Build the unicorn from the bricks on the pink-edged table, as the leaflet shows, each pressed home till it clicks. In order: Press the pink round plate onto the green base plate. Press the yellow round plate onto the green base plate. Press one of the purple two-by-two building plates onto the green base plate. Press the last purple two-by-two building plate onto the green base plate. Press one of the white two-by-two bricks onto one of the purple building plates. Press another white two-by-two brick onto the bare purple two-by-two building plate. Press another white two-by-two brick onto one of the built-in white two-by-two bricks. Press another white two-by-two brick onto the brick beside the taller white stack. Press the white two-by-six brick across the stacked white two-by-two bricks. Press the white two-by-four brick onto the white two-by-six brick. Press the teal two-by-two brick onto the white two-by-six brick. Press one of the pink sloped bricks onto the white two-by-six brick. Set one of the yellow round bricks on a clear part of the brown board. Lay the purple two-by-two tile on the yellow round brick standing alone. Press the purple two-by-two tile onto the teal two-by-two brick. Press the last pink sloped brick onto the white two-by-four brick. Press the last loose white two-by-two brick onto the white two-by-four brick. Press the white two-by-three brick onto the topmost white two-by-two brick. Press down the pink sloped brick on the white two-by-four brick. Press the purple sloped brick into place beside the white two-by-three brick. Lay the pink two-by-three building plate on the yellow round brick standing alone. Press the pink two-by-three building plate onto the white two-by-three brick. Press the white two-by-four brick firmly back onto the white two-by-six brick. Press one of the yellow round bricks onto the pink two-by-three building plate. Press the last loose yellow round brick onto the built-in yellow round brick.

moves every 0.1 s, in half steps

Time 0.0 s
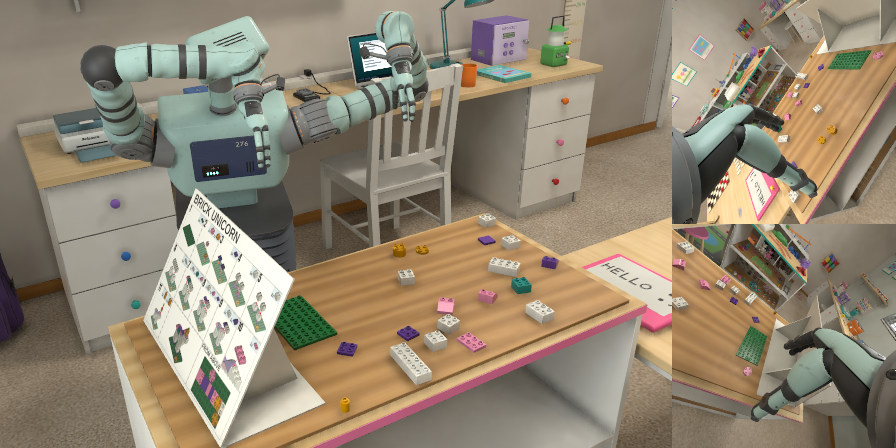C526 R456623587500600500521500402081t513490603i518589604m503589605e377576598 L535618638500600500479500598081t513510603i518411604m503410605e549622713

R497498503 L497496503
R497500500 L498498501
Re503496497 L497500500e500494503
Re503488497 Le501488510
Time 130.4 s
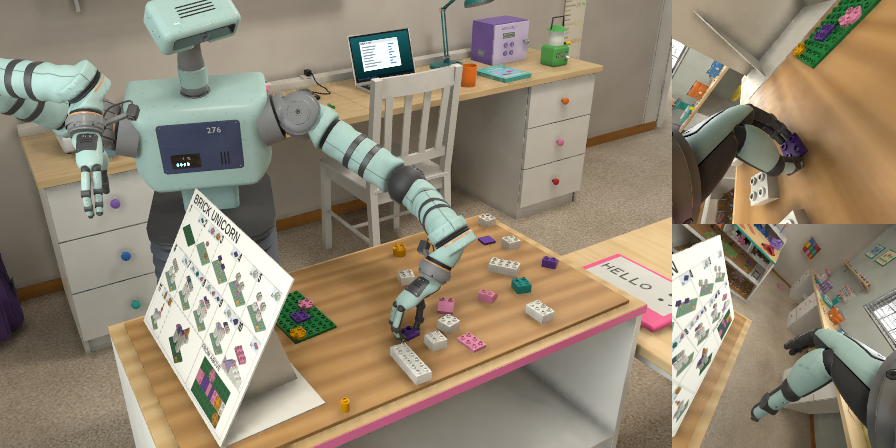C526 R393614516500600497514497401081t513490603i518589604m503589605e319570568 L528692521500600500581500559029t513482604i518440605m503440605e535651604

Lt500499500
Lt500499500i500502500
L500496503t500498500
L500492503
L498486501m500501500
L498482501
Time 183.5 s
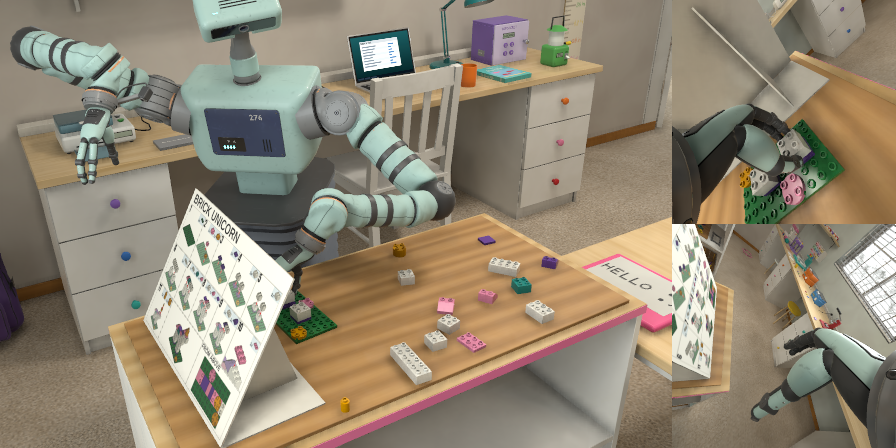C526 R383614552499600497479497402081t513490603i518589604m503589605e331570626 L466687549495600503585503552028t513480604i520440605m505440605e550657596

L501502502
hold
hold
L501494502
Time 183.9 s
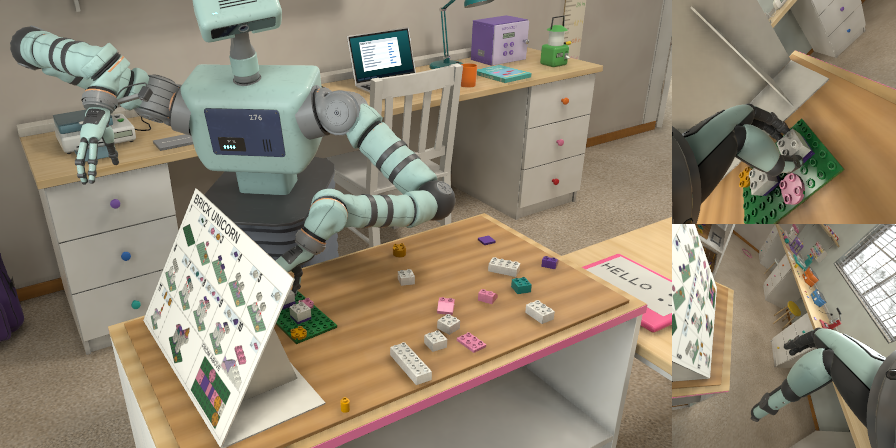C526 R383614552499600497479497402081t513490603i518589604m503589605e331570626 L466687549495600503585503552028t513480604i520440605m505440605e550657596

L501488502
L501488502502500499500
Lt499494499
L500502503
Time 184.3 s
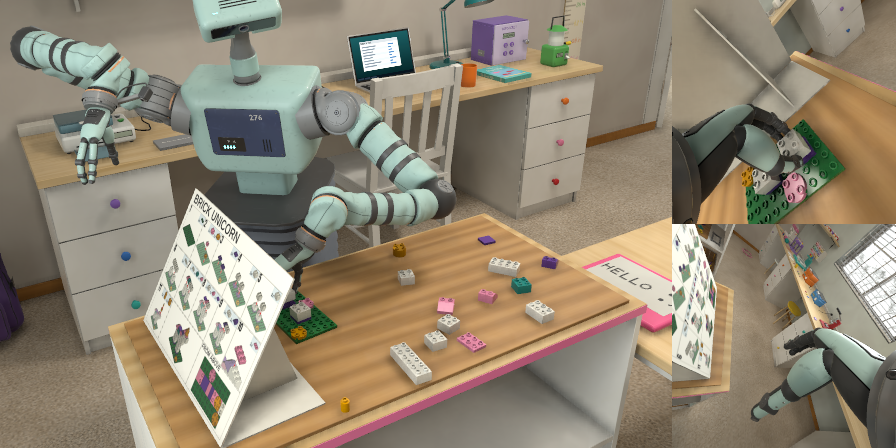C526 R383614552499600497479497402081t513490603i518589604m503589605e331570626 L467686549495600504585502553028t513480604i520440605m505440605e551656595

L500510503500498500500
hold
L500500503
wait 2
L501500502t501491498i500505499m500504499
L501502502t502483496i499509498m500508498
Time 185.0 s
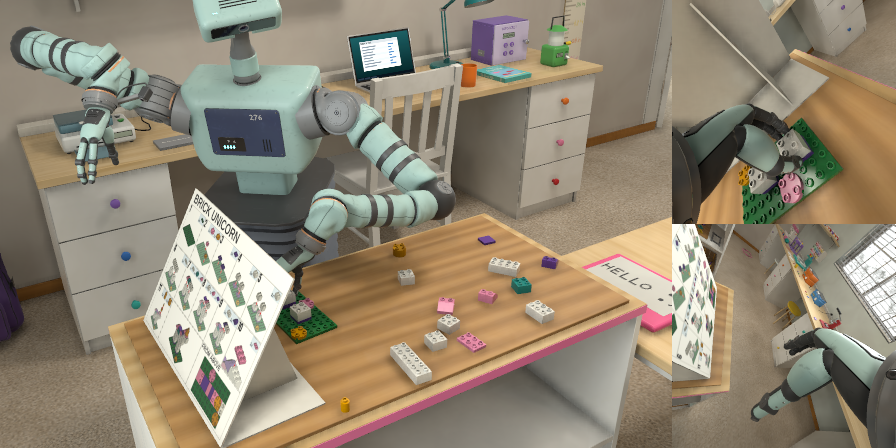C526 R383614552499600497479497402081t513490603i518589604m503589605e331570626 L467687549495600504585502553028t512480604i520440605m505440605e551657596

L500506503t503474492i499513497m500512496
L500508503
L501512502t503474491i499513496
L498516501
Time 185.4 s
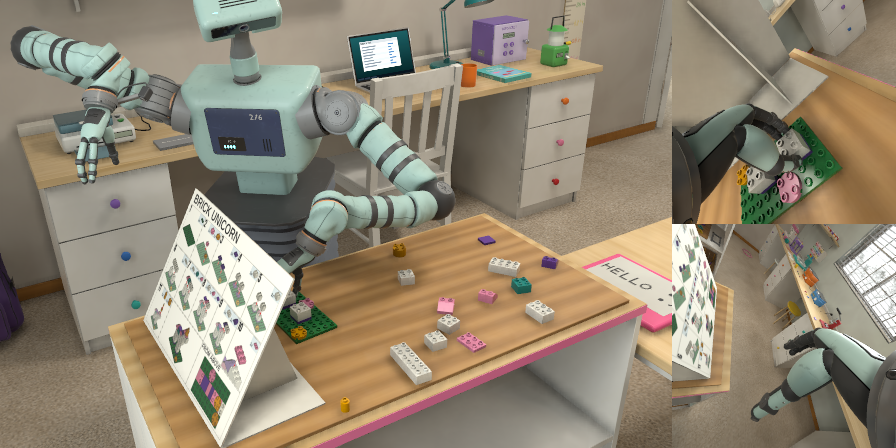C526 R383614552499600497479497402081t513490603i518589604m503589605e331570626 L467689549495600504585502553026t513479604i521441605m505441604e550658596

L498514501
hold
hold
L500502503t502480494i498510498m500509497
L500496503t501493499i499503500m500503500
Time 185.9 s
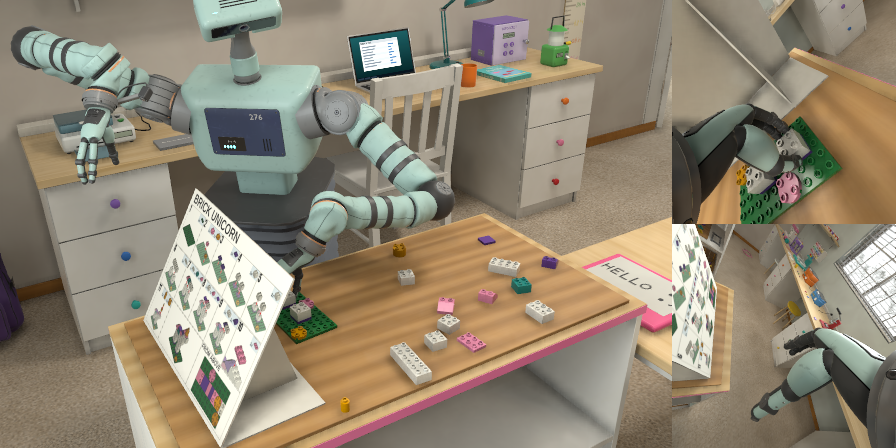C526 R383614552499600497479497402081t513490603i518589604m503589605e331570625 L467688549495600504585502553026t513479604i520441605m505441604e550658596

L500494503t500501500i500499500m500499500
L500490503t500501500
L500482503t500501500i501498500m500498500
L501472502t500502500i500498500m500498500
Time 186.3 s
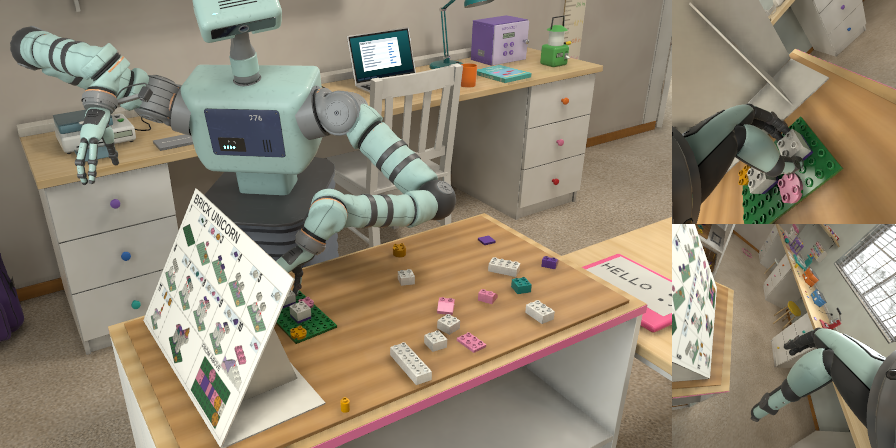C526 R383614552499600497479497402081t513490603i518589604m503589605e331570626 L467687549495600504585502553030t513482604i520439605m505439605e551656595

L512460498t500507500i500494500m500494500e506482492
L529452494t500504500i500497500m500498500
L560462484500498500500t500504500i500497500m500497500
L589476475499496498500
